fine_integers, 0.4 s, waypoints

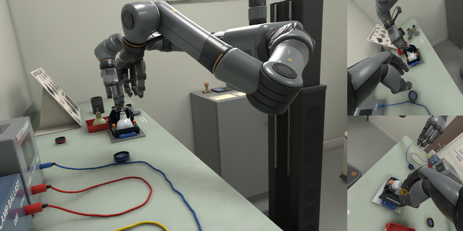R 575 -142 121, -1 -1 -100, 3 100 -1, 17, tips 15 31 123, 25 65 124, 6 63 123, -13 40 60. L 535 110 193, 0 0 -100, -31 95 0, 31, tips 16 -23 124, 26 -70 125, 6 -71 125, -13 -41 66. Base. Camera 637 890 322, -25 -93 -26, -95 28 -10
57470,-14228,12115,-464,-31326,202,1653,1530,3099,12255,2513,6457,12370,560,6345,12319,-1326,4035,5998,53500,10994,19334,4978,-31014,2,3057,1642,-2348,12359,2562,-7021,12523,560,-7089,12460,-1315,-4059,6625,0,0,0

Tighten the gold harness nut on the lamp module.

57571,-14135,12182,-11590,-29145,71,194,1783,4816,11685,2423,5678,12141,560,5799,12097,-1326,4135,5698,53520,11063,19322,5011,-31026,27,3126,1640,-2357,12359,2596,-7023,12522,560,-7125,12428,-1334,-4057,6635,5,1,6
